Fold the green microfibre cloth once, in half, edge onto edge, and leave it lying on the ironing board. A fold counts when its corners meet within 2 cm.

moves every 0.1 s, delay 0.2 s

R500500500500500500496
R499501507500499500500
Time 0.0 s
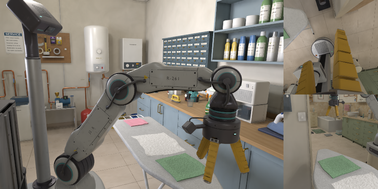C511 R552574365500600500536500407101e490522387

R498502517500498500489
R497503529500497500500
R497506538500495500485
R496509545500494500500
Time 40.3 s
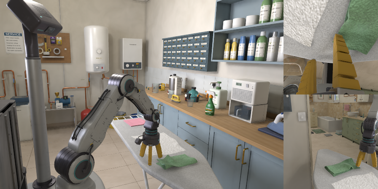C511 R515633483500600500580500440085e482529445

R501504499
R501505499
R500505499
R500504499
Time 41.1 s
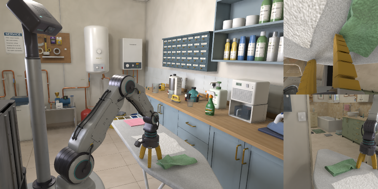C511 R515636483501600501580500440086e483530446

hold
R500500499500500500500
hold
hold
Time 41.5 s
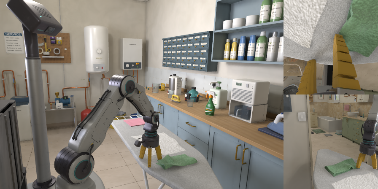C511 R515636483500600500580500440085e483530446

R501501499
R500501498
R499501496500498500500
R497501493500496500500
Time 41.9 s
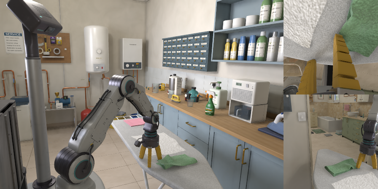C511 R515636483500600500580500440085e483530446

R497501491500496501500
R497501491499496501500
R498501491499495501500
R498501490500495501500
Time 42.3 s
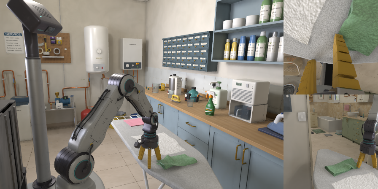C511 R514636481501600501583500445086e482529445

R499501490500495500500
R499501490499496501500
R500500491499497501500
R501501492499497501500
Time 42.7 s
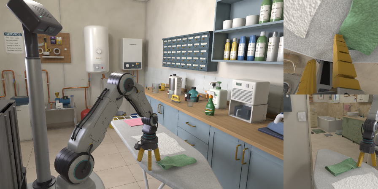C511 R513636477501600501587500451086e482527443

R501501494
R501501495500499500500
hold
hold
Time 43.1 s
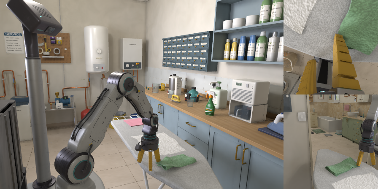C511 R514636475501600500589500455086e482527442

R501501499499500501500
hold
hold
R500492499
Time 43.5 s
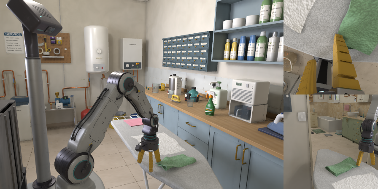C511 R514636474501600500589500455086e482527441

R500483499500501500497
R503474499500501500500
R507470499500502500487
R515475498500506500500
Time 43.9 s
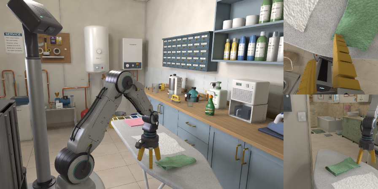C511 R514630474500600500589500454085e480524439

R522484497500509501478
R525491496499510501500
R525494495500510500482
R525496495500510500500
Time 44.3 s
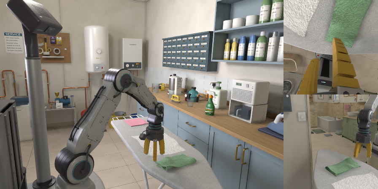C511 R521622473500600500584500446066e480523436

R525497496500510500486
R523499497500508500500
R518500497500507500500
R510500498
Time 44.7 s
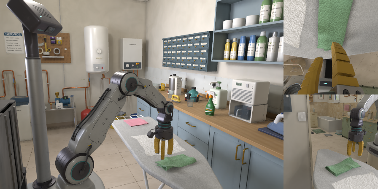C511 R532620472500600500575500434046e486526436

hold
hold
R500500499
R500500499500499500494
R500500499500493500500
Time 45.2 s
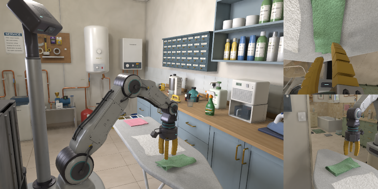C511 R535620471500600500572500431046e489528436

R500500499500485500488
R501500498500481500500
R501500498500481500482
R501501498500482500500
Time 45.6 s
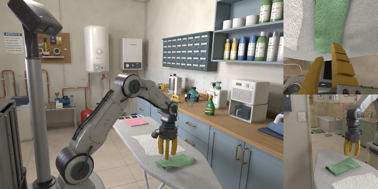C511 R535620471499600499579500439046e489528436

R501502497500482500487
R502503496500481500500
R503503494500481500493
R505507490500483500500
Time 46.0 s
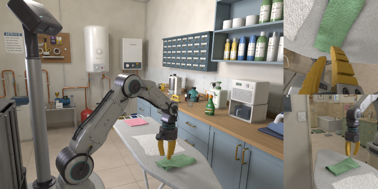C511 R536621471499600499593500464025e489528436

R507511487500485500500
R507515487500490500500
R506515488
R505511491
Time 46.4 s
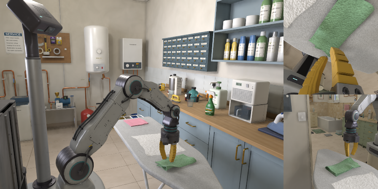C511 R538624467499600500599500490020e491529435

R503506494
R502504495
R502504494
R503503494
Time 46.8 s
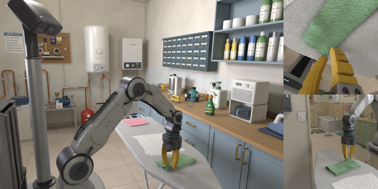C511 R540629463499600500600501493020e494530434

R503502494
R503501494
R503502494
R503502494
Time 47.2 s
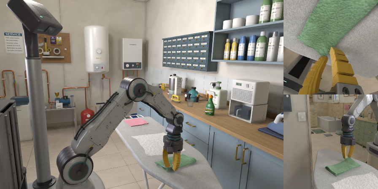C511 R541630461499600500600500493020e495531433

R503503494
R503504495
R502504496
R502505496
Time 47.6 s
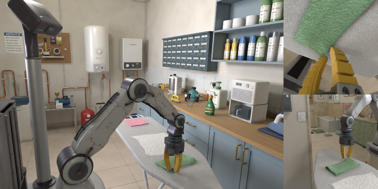C511 R542631459500600500600500493020e496531432

R501505497
R501505498
R500503499
R500502499
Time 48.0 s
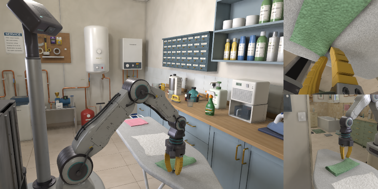C511 R543634457499600500600501493020e497532432

R500499499
R500492499
R500484500
R500477502
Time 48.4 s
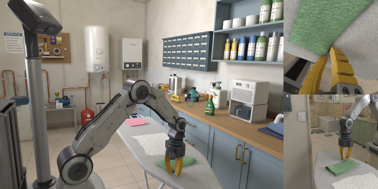C511 R542634457499600500600501493020e497532432

R500473504
R499475510
R498480515
R498486516
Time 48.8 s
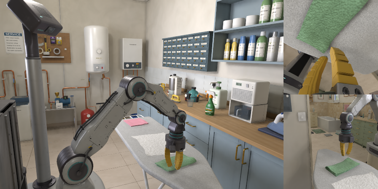C511 R543625458500600500600500493020e494529431

R498491512
R499496507
hold
R500500499
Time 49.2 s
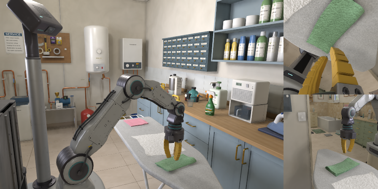C511 R542619465500600500600500493020e492528433

hold
R500498499500500500519
R497490500
R495481500500500500539
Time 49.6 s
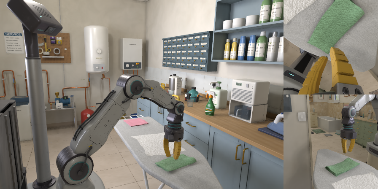C511 R541618465499600500600500493020e492528433

R493475501
R492473501500500500540
R492473501500500500540
R492474501500500500540
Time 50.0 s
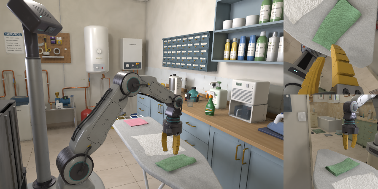C511 R539610466500600500600500493040e489526432

R493476501500500500540
R494480500500500500539
R497488500
hold
